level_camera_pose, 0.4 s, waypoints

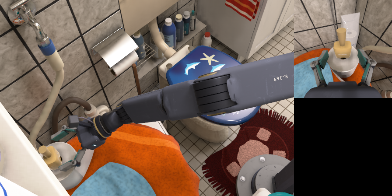R -309 772 281, -87 34 -35, -37 0 93, 83. Camera 1183, -7 86 50, 100 8 0
R423693320413534465463500593083

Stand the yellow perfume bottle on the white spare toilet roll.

R438685327413534465463500593083
